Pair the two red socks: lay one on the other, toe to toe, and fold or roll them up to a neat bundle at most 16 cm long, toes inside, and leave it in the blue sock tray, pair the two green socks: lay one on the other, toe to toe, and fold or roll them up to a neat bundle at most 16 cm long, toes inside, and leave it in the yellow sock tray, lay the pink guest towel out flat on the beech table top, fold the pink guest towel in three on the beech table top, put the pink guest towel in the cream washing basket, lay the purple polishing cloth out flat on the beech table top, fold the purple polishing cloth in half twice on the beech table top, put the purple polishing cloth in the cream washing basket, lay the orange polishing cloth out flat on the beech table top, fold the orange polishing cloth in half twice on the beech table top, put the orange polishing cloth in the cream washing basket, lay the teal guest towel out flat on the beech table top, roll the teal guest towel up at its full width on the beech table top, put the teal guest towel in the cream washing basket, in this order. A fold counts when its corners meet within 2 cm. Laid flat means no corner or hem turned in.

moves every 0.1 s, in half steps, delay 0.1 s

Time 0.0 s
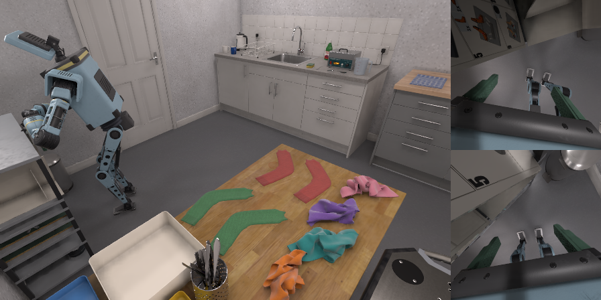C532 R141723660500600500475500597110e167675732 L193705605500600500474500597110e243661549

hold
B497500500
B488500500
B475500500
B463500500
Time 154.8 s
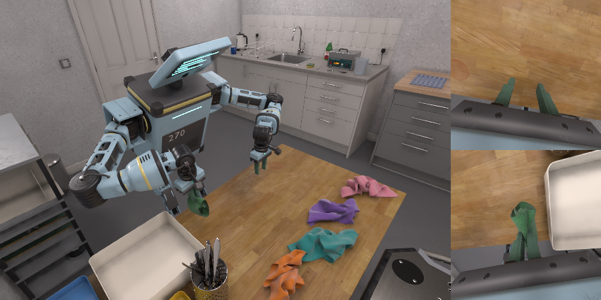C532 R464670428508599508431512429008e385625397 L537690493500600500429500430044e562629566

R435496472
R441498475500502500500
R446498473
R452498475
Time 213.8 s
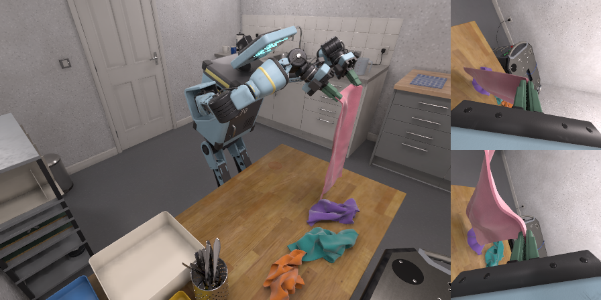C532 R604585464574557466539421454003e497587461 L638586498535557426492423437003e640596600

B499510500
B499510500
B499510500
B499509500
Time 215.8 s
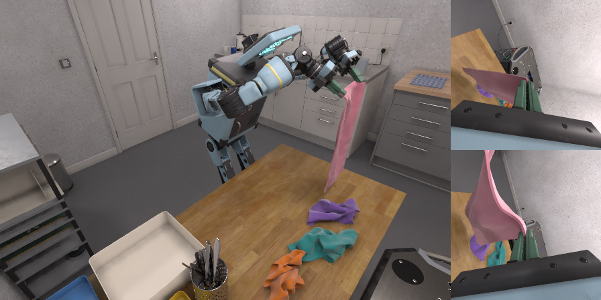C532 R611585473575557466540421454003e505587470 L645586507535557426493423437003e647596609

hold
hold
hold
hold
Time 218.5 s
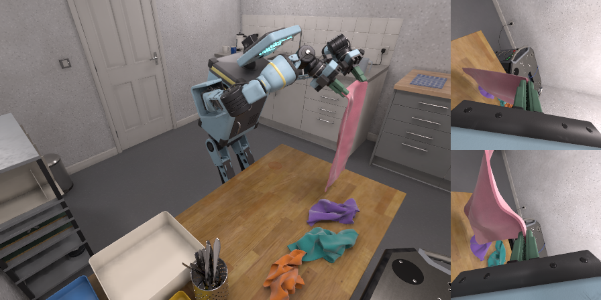C532 R614585474573558465540421454003e508586471 L648586508535558426493423436003e647596611

R529512510497504501500 L532502512503498499500
R529520510498502503500 L533508515
R526524511498502503500 L533510515
R523530509498504503500 L531520514502500501500
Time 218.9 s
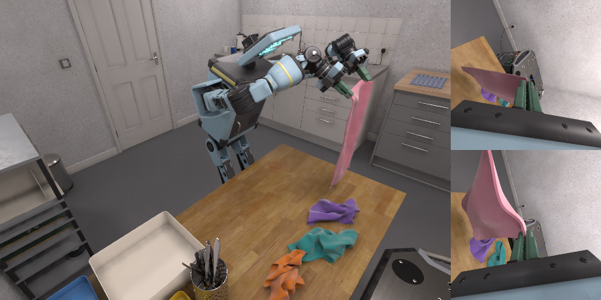C532 R621589476571559462541421454003e514585474 L655587511536559428493424435003e648597613

R519534507 L528526512
R514536504497504501500 L523532509502500501500
R511536504496504502500 L517534507
R508536502 L513534505503500499500
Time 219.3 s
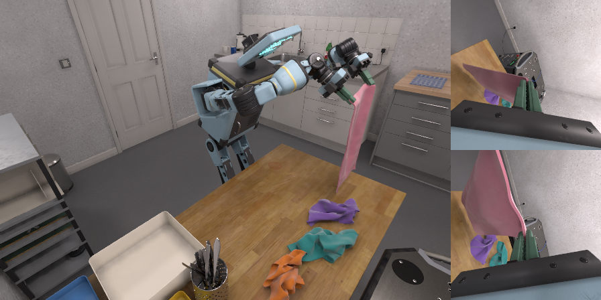C532 R625596478569560459541421454003e518588475 L661593514535560428493425434003e650601617

R504534500499502502500 L511534504e504510514
R503530499498504503500 L506530501
R502528501498504503500 L502528501502500501500
R502526501498504503500 L502526501
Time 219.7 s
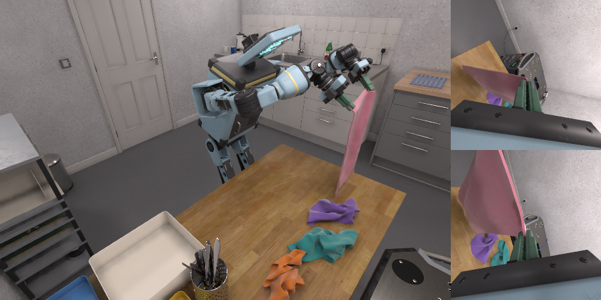C532 R626603478566561456541422454003e520590475 L663599514536560429492426433003e651604620

R502522501e503500502 L500520500502498501500
hold
L497504501502500501500
R498502499
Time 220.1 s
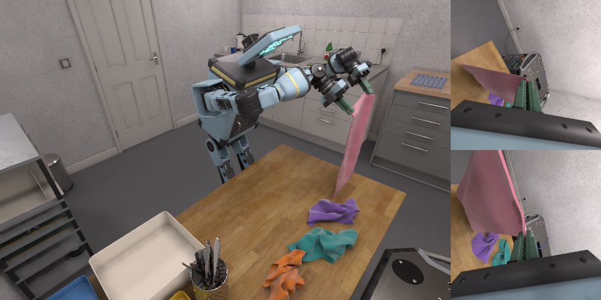C532 R626606478565561455542422454003e521591476 L663603514536561430493427432003e651606620

L500500500
R500500500
hold
R501498503
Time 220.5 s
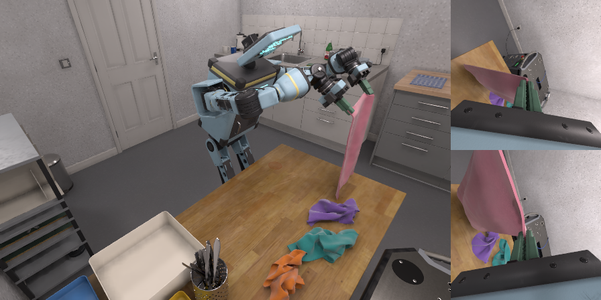C532 R626607478565561455542422454003e521591475 L663603514535562430493427432003e651606620

L502498501
hold
hold
hold
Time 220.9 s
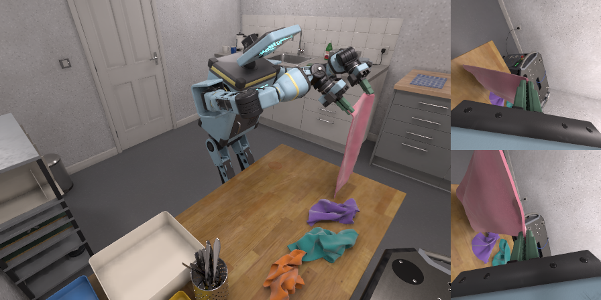C532 R626607478565561455542422454003e521591475 L663603514535562430493427432003e651606620

hold
hold
hold
hold
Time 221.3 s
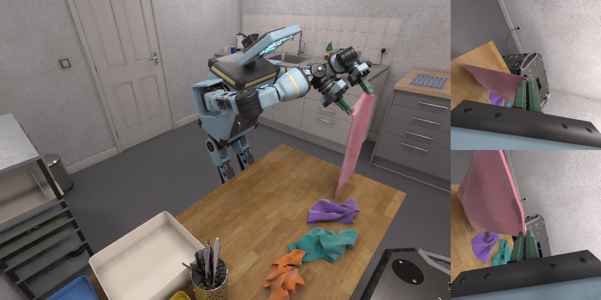C532 R626607478565561455542422454003e521591476 L663603514535562430493427432003e651606620

hold
hold
hold
hold
R500522500 L498534499
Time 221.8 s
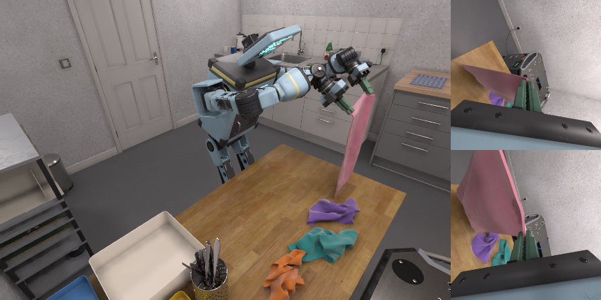C532 R626607478565561455542422454003e521591475 L663603514535562430493427432003e651606620

R497544501499500502500 L496564500502500501500
R488554509501502505500 L487568511510502503500
R476548525504502509500 L476552525518502508500
R461554540507500511500 L462556542524502511500
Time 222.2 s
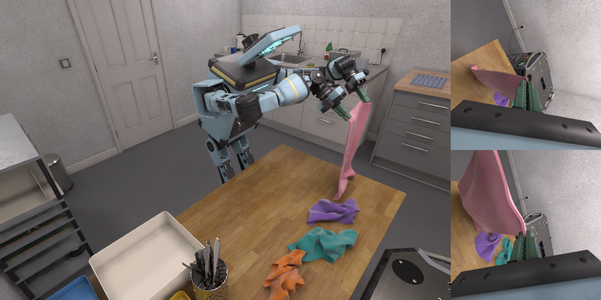C532 R624615480563563455543423453003e521595474 L661614516534565432493430429003e651611622

R452564546507500511500 L451566553525502512500e505506524
R448572551506500513500e488518489 L446574557525502512500
R445574556506500513500 L446578557525502512500
R441574558506502513500 L444578558524504511500
